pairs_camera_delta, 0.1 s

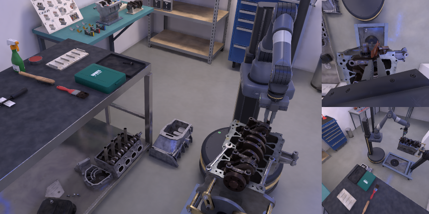R 465 55 1365, -2 80 60, 98 14 -16, 13. Base. Camera 1864, 2 -80 -60

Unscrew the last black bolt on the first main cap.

position x=+0 y=+1 z=+0 rotation rx=+0.2 ry=-6.7 rz=-5.0 grip=-13 | base forward=+0 left=+0 turn_left=+0.0
